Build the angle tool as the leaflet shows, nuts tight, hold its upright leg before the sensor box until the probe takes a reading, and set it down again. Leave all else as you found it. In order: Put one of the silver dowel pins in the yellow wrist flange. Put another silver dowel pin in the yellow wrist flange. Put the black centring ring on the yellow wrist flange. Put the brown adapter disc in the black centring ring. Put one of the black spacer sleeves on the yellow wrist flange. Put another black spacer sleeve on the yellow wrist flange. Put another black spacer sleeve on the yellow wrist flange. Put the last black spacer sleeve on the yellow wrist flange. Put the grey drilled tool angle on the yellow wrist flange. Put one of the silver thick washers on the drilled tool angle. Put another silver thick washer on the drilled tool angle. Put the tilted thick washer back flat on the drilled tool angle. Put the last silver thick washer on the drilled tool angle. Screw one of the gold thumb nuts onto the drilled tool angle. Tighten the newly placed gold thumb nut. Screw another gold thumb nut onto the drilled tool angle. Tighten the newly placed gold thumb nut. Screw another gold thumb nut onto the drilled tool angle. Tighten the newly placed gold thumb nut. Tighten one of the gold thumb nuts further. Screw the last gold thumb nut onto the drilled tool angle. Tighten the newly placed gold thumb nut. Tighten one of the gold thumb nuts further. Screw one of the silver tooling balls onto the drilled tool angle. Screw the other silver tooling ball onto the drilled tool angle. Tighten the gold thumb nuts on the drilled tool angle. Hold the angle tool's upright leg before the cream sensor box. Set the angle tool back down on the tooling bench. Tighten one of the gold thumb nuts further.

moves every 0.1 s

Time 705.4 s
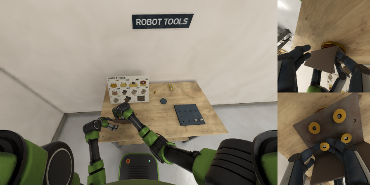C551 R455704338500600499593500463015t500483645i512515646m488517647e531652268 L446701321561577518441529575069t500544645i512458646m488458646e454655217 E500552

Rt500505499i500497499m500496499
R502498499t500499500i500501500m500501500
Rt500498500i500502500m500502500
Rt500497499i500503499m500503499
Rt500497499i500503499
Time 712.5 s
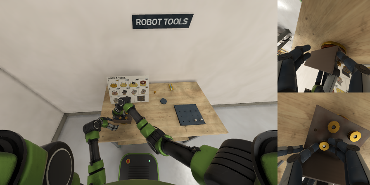C551 R455704337500600500590500543022t500480645i512519646m488519647e526647278 L446701321561577518441529575070t500544645i512458646m488458646e454655217 E500552

Rt500504501i500496501m500495500
R501499499500501500500t500499500i500495500m500497500
R501500499500507500500t500502499i500497499m500497499
R501500499500516500500t500510496i500492497m500492497
R501500499500529500500t500517493i500488495m500487495
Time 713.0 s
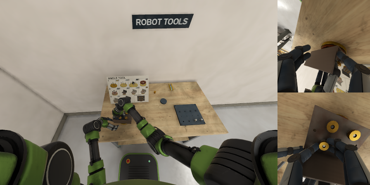C551 R455704337500600500593500538018t500481645i512516647m488516647e527648277 L446701321561577518441529575070t500544645i512458646m488458646e454655217 E500552

R501499500500540500500t500513495i500491496m500490496
R501499500500547500500t500514495i500490496m500489496
R501499500500549500500t500516494i500489496m500487495
R502499499501544501500t500517493i500489496m500485494
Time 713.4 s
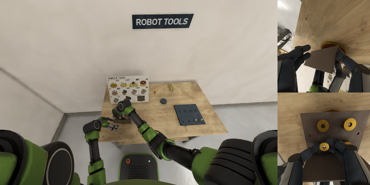C551 R455704338501600499600499493015t500482645i512513646m488516647e530651272 L446701321561577518441529575070t500544645i512458646m488458646e454655217 E500552

R502498499501535501500t500518492m500484493
R501498498501522501500m500482493
Ri500493497
hold
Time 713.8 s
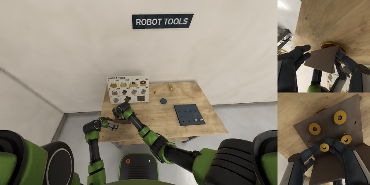C551 R455704338500600500593500464014t500483644i512511645m488517647e531652268 L446701321561577518441529575070t500544645i512458646m488458646e454655217 E500552

hold
hold
hold
R500498497t500515494i500494498m500484494
